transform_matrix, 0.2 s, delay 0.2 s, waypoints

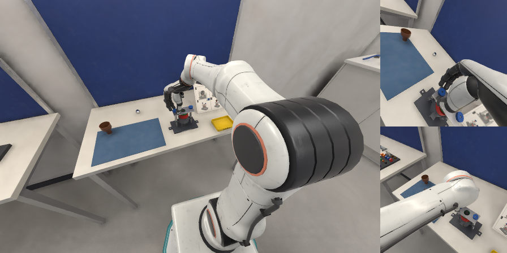R 596 78 145, -1 0 -100, 87 49 -1, 31, tips 22 41 177, 33 94 178, 9 93 177, -14 57 94, -31 55 84. Camera 19 136 592, 68 -17 -72, -25 -97 0
matrix: -0.487 0.873 -0.015 0.596 0.873 0.487 0.000 0.078 0.007 -0.013 -1.000 0.145; gripper: 0.031; thumb: 0.022 0.041 0.177; index: 0.033 0.094 0.178; middle: 0.009 0.093 0.177; ring: -0.014 0.057 0.094; little: -0.031 0.055 0.084

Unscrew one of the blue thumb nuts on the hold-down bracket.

matrix: 0.079 0.997 -0.007 0.596 0.997 -0.079 -0.002 0.079 -0.003 -0.007 -1.000 0.144; gripper: 0.032; thumb: 0.022 0.040 0.177; index: 0.034 0.093 0.178; middle: 0.009 0.094 0.178; little: -0.030 0.056 0.084
